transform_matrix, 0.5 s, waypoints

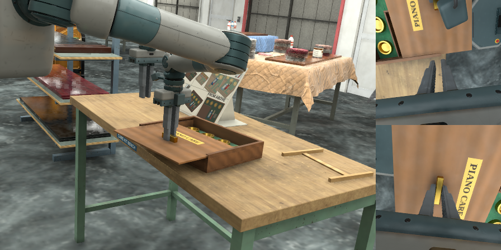R 556 -89 72, 0 0 -100, 100 -1 0, 16. L 573 86 181, 0 0 -100, -100 0 0, 14. Base. Camera -357 -1134 526, 66 70 -28, 74 -67 9
right matrix: 0.008 1.000 0.000 0.556 1.000 -0.008 0.000 -0.089 0.000 0.000 -1.000 0.072; gripper: 0.016
left matrix: -0.002 -1.000 -0.002 0.573 -1.000 0.002 -0.004 0.086 0.004 0.002 -1.000 0.181; gripper: 0.014
base: 0.000 0.000 0.000

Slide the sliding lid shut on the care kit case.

right matrix: 0.008 1.000 0.004 0.571 1.000 -0.008 0.000 -0.089 0.000 0.004 -1.000 0.073; gripper: 0.000
left matrix: -0.002 -1.000 -0.002 0.573 -1.000 0.002 -0.005 0.086 0.005 0.002 -1.000 0.181
